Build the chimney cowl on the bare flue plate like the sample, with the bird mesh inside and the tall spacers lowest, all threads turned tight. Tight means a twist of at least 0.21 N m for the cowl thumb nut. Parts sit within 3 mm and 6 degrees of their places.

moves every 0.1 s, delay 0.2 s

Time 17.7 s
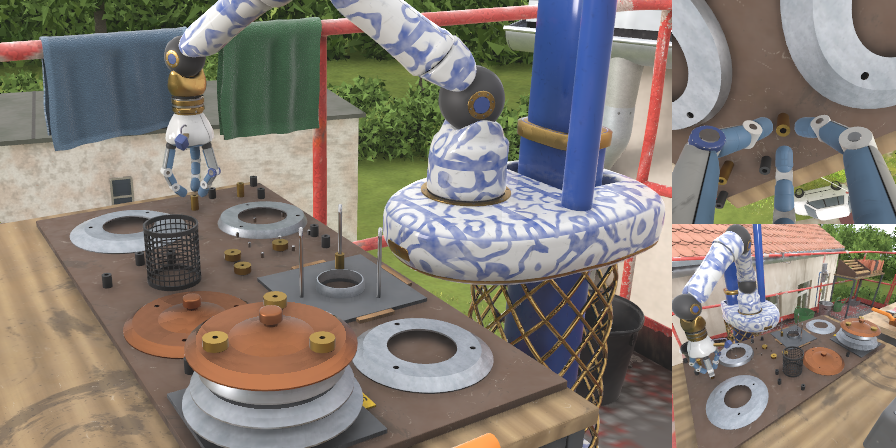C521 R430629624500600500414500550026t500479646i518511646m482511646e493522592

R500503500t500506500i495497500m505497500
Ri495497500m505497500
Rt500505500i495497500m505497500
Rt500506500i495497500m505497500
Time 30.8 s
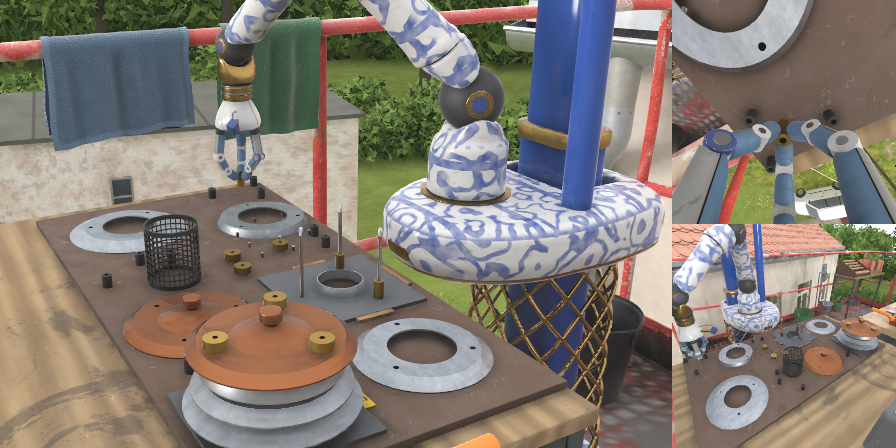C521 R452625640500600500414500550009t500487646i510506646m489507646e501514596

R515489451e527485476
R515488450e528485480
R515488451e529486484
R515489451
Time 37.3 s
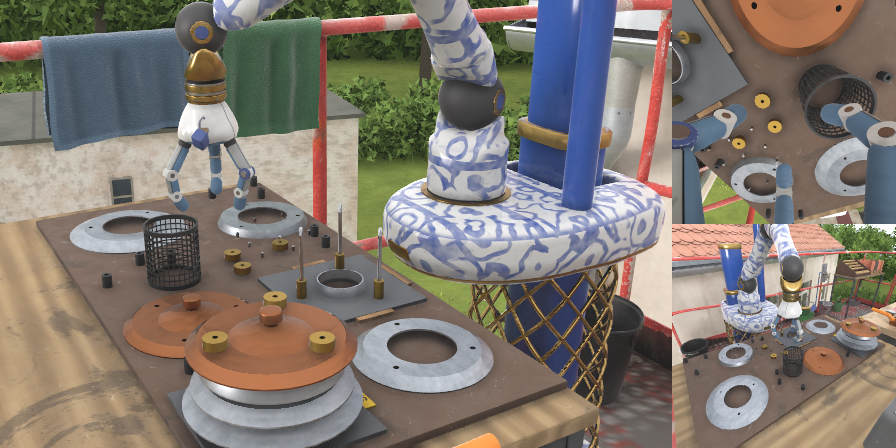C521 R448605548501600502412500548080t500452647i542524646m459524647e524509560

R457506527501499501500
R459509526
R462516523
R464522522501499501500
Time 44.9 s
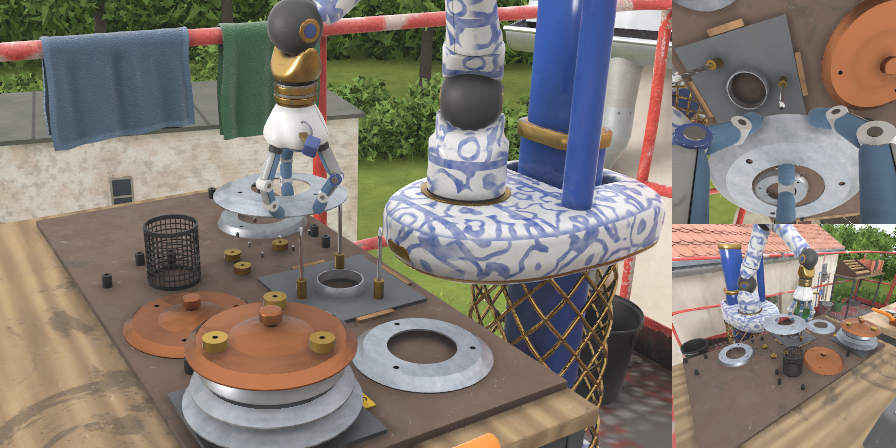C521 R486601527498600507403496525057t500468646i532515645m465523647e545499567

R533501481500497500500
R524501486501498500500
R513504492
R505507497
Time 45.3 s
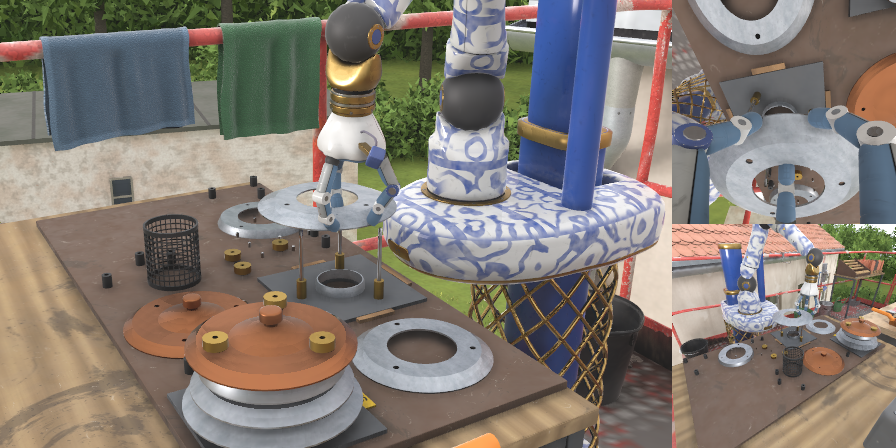C521 R504601516498600507402496520057t500468646i532515645m465523647e552498567

R502504499500499500500
hold
hold
hold
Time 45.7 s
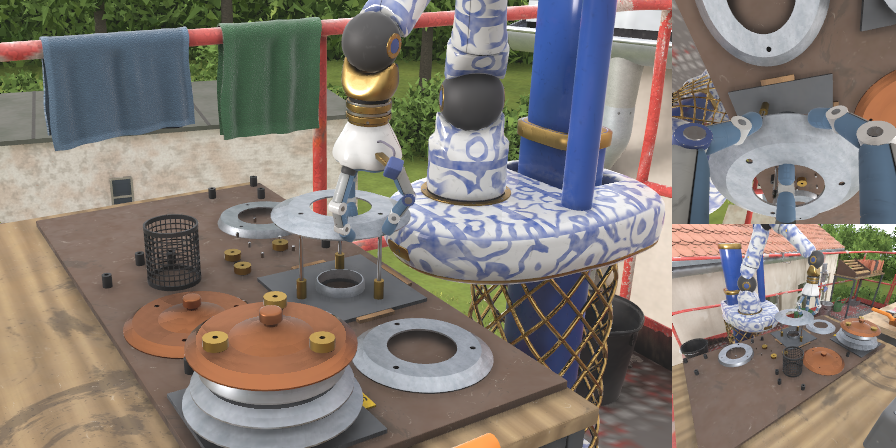C521 R508604514498600507402496519057t500468646i532515645m465523647e553499565

R499503500
R499507500
R500509500
R500508500
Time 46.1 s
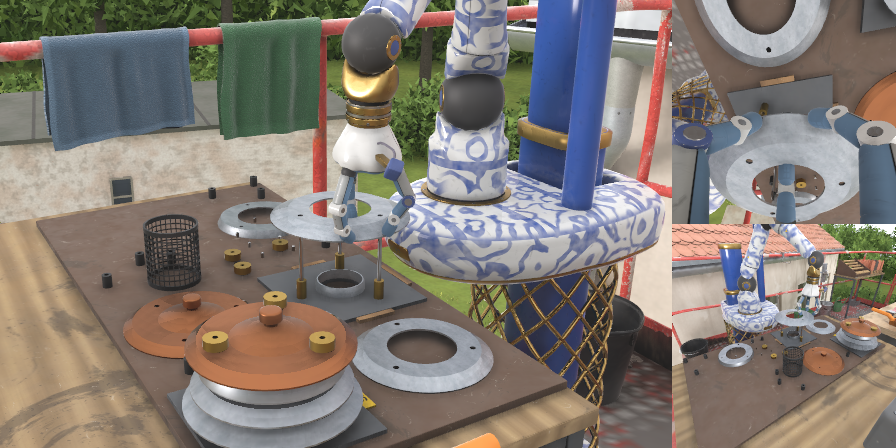C521 R508605514498600507402497518057t500468646i532515645m465523647e553499565

R500507500
R500506500
R500504500
R500502500
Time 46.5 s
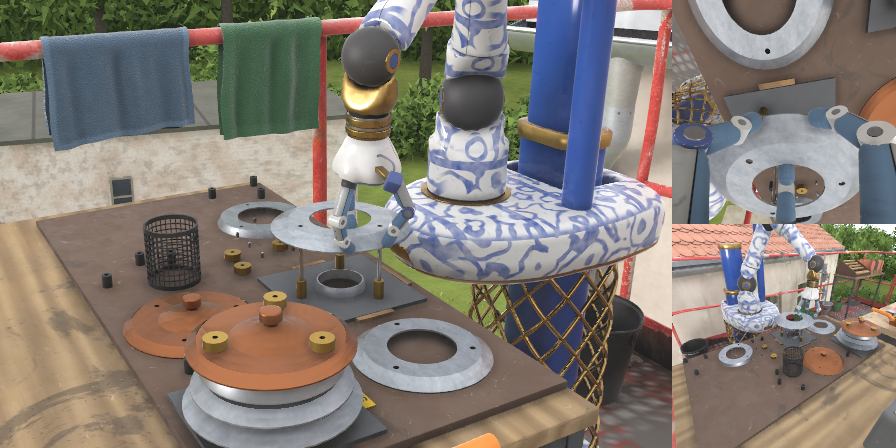C521 R508609514498600507402497519057t500468646i532515645m465523647e552500563

R500501500
hold
hold
hold
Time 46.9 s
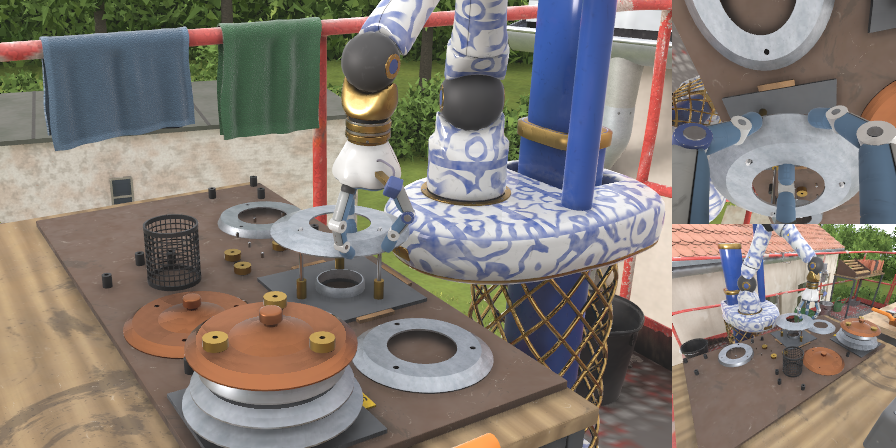C521 R508610514498600507402497519057t500468646i532515645m465523647e552501562

R500500501
R501501501
R501502501
R500503500
R500502500
R500501500
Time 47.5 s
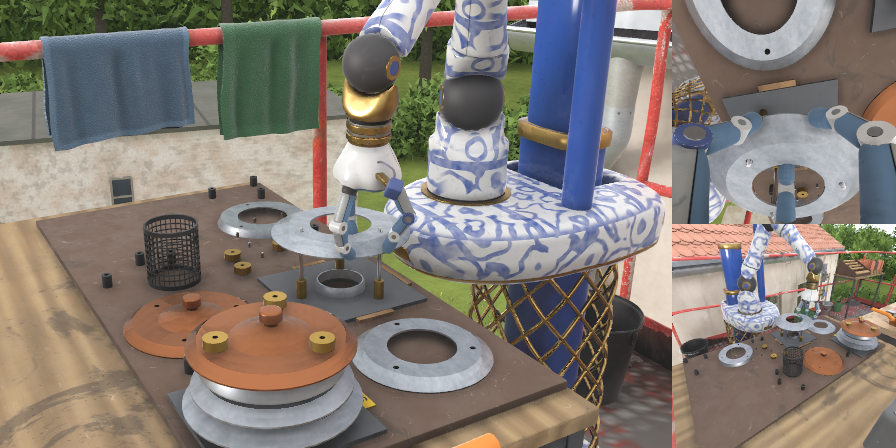C521 R508611514498600507402497519057t500468646i532515645m465523647e552501562

hold
R500500500
hold
hold
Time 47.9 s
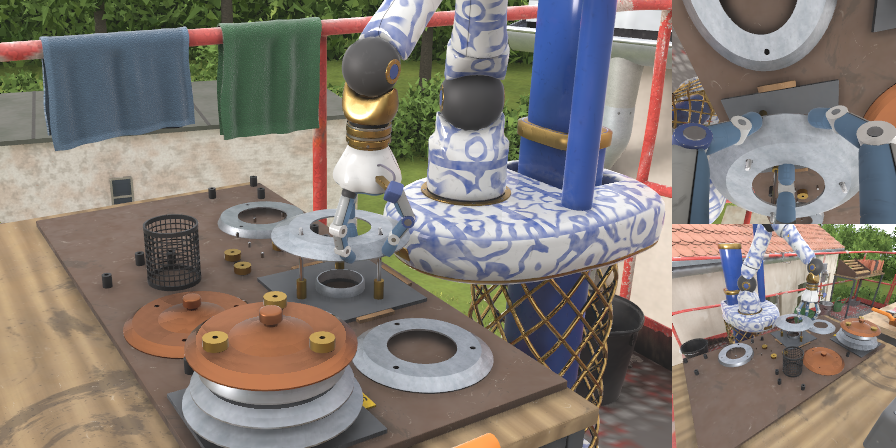C521 R508612514498600507402497519057t500468646i532515645m465523647e552501561

R500507500501501500500
R500515500
R500523500
R500528500
R499526500
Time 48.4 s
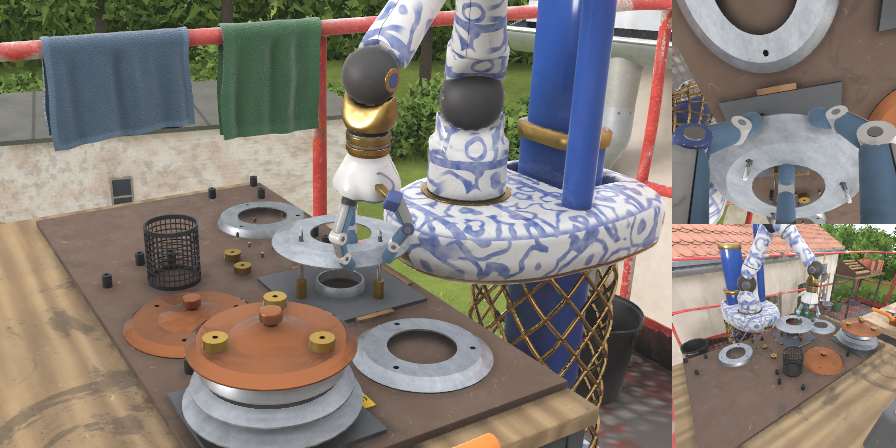C521 R508614514498600507402497519057t500468646i533515645m466523647e552502559

R500521500
R500514501
R500508500499500500500i490498498
R500503500t500504498i495501499m511490497
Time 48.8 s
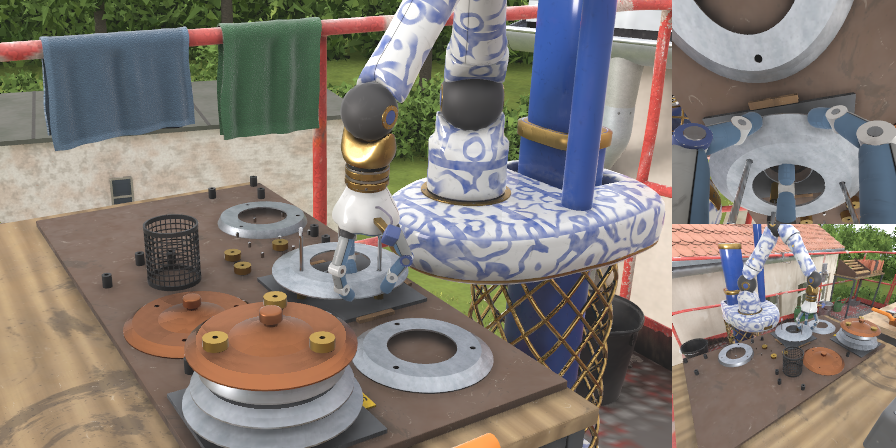C521 R508626514498600508402497520057t500468646i533515645m465523647e550506552

Rt500492500i504506501m500497499
Rt500483501i510509502m492501500
Rt500483501i511510501m491502500
Ri508506500m491503500
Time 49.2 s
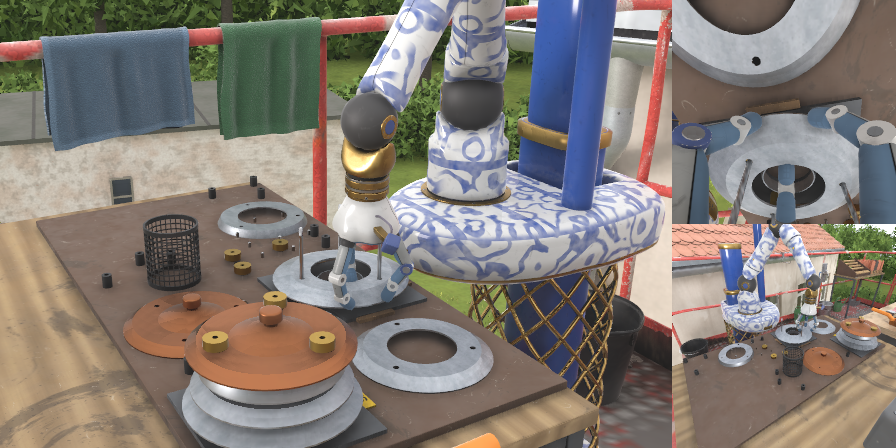C521 R508629514498600507402497520058t500467646i533515645m465523647e549507551

Ri503503500m496502500
Rt500499500m499500500
hold
hold
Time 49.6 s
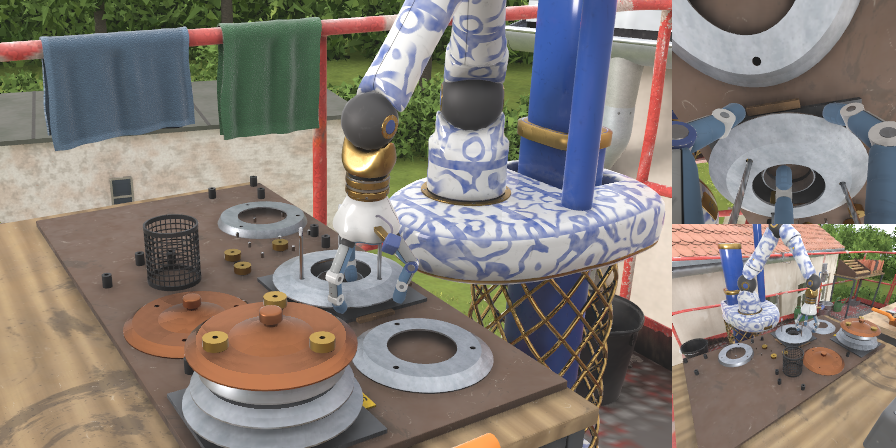C521 R508629514498600507402497520084t500450647i543525647m456525647e549507551

R500492500
R500482502t500503500i498498500m503499500
R499469507500502500500t500508500i493496500m507496500
R497459511500504500500t500512500i490494500m511494500
R496455517500506500500t500512500i490494500m510494500
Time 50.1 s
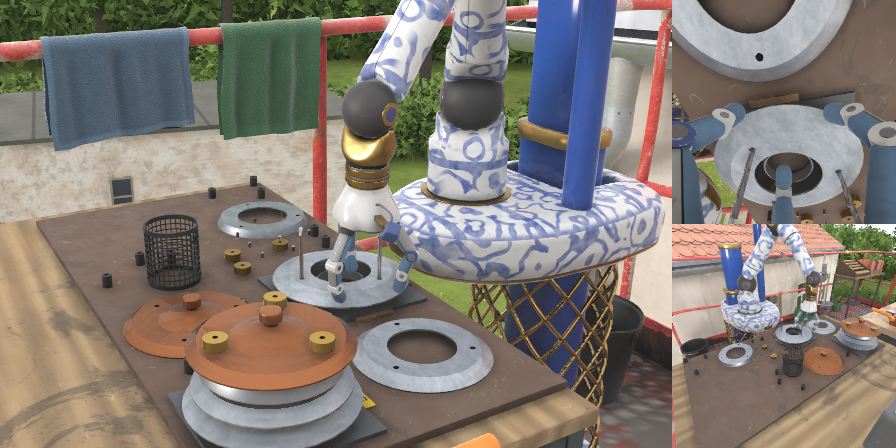C521 R508623515498600507402497520082t500452647i542525647m458524647e550505553

R495457523500508499500t500512500i489494500m511494500
R494470529500510499500t500512500i489494500m511494500
R492484534500512499500t500512500i489494500m511494500
R490494542500515499500t500503499i496498499m503498499
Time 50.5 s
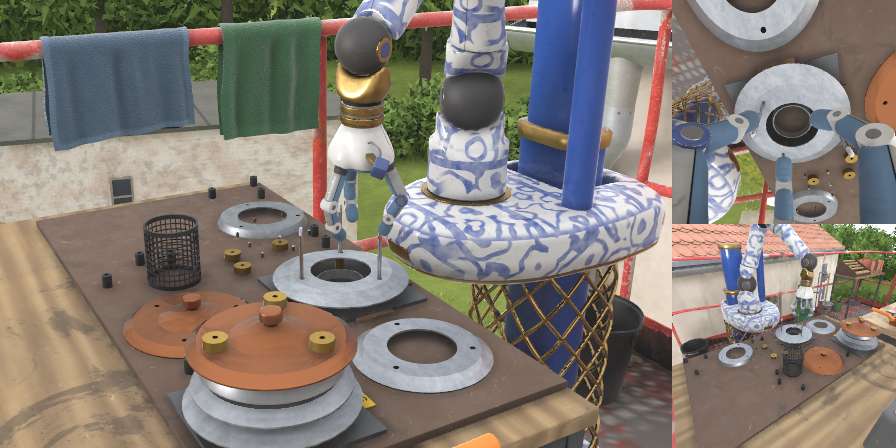C521 R506604523499600505405498530052t500467647i530518647m470517647e551497569

R489500550500517499500t500507498i491495497m508495497
R488503552500518499500t500502500i497498500m503498500
R488507550500518499500t500504499i495497499m505497499
R489517547500517499500t500499501i501500501m499501501
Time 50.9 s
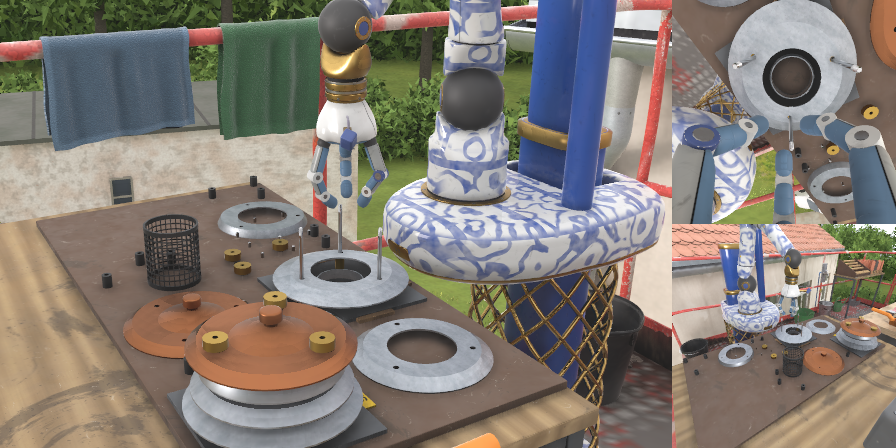C521 R501602543502600504414499552032t500476646i521512645m479512645e550494585

R490526544501515499500t500502500i498498500m502499500
R491532540501514499500t500506498i493496497m507496497
R491534538500514499500t500499501i501501501m499500501
R492530532500512499500t500497501e484508467
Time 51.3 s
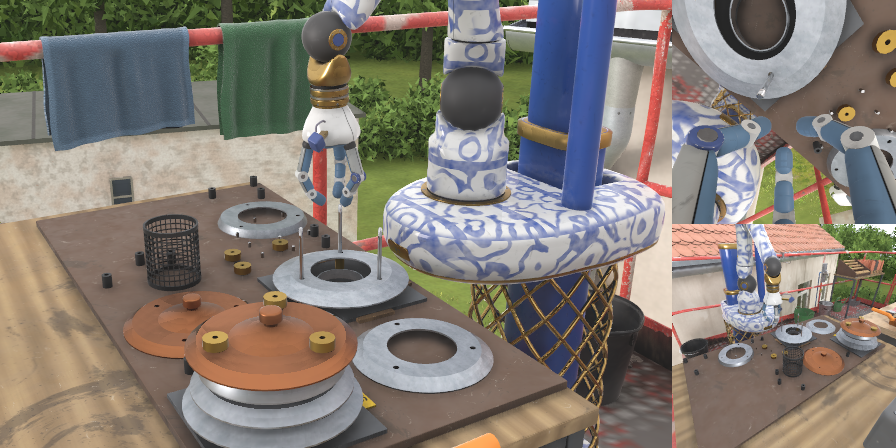C521 R497611563505600503430501572028t500478646i519511646m481511646e549493591

R494526525501509500500e482509470
R496520513501505501500e485508480
R498514505i501500500
hold
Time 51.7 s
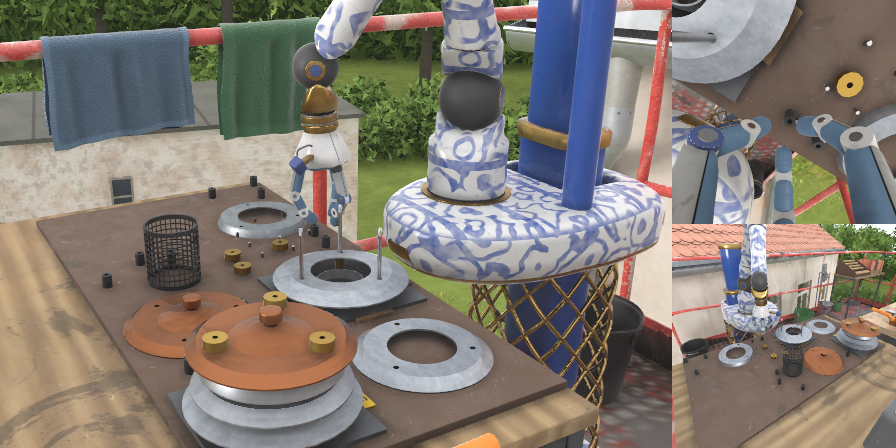C521 R494624577506600502443502582030t500477646i520512647m480511647e541496578

R500501500
hold
hold
R500504500t500502500i498499500m502500500
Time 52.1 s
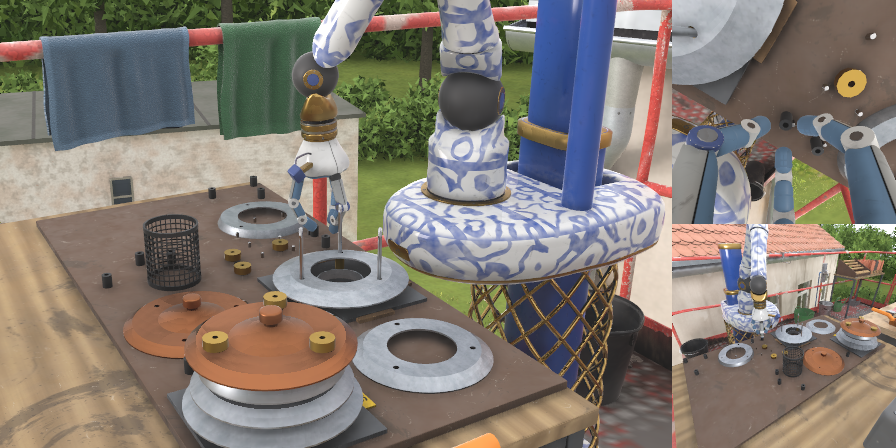C521 R494626577506600502443502582031t500477647i520512647m480511647e539498575

R500509501t500503499i496498498m505498498
R499512501t500502500i498499500m502499500
R499512501t500501500i498499500m502499500
R500510500t500505499i494497498m506497498
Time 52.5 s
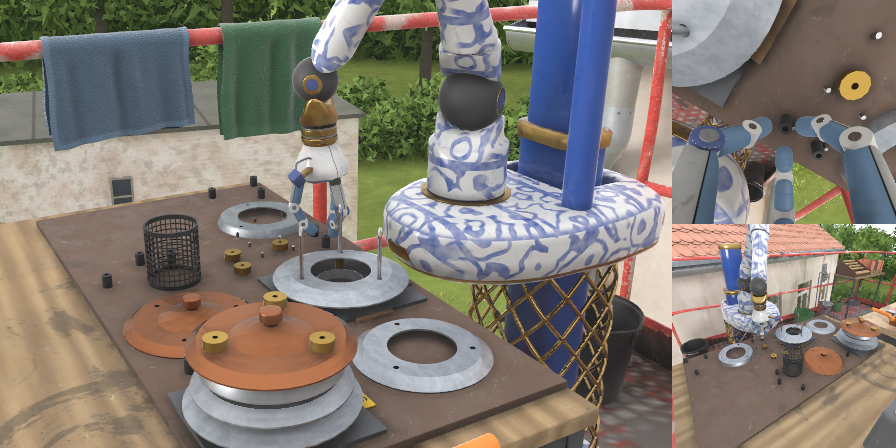C521 R494628577506600502443501582027t500478646i519511646m481511646e537499573

R500506500t500504500i497498500m503498500
Rt500504501i497498501m503498501
R501501500t500503501
Rt500504500i497498500m503498500
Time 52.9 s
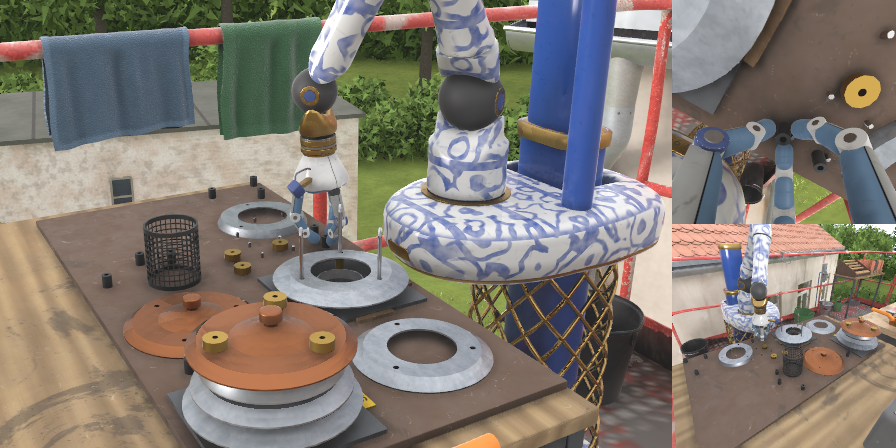C521 R494633578506600502443501582018t500483646i514508646m486508646e533501570

R500500500t500505500i495497500m505497500
Rt500505500
R500498500t500502499i497499499m503498499
R500494500t500506496i491495494m509495494
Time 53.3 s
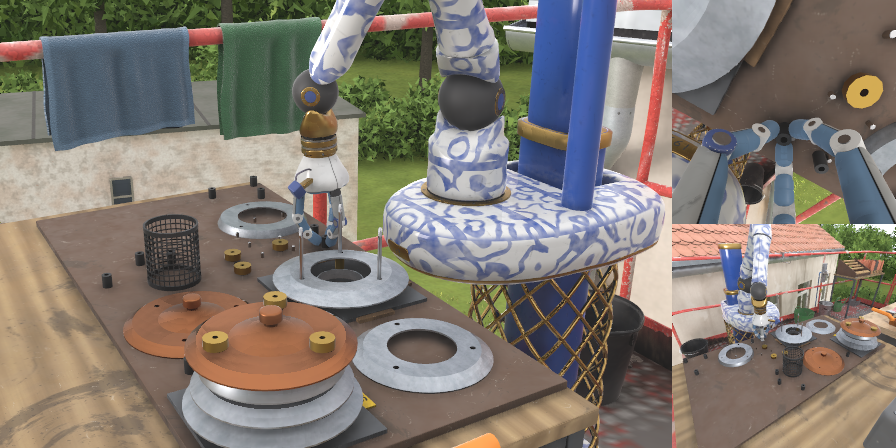C521 R494633578506600502443502582012t500486647i512507647m488507647e533501570

R500489500t500511493i486492490m515491490
R500487500t500513493i484491489m516491489
R500490501t500512494i485492491
R500494501
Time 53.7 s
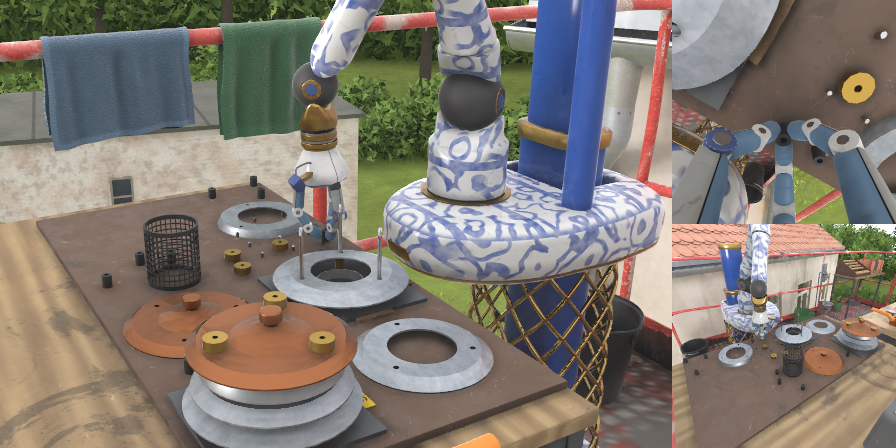C521 R494630577506600502443502582009t500488646i511506646m489506646e535499572

R500498500
hold
hold
R501494496500498500500
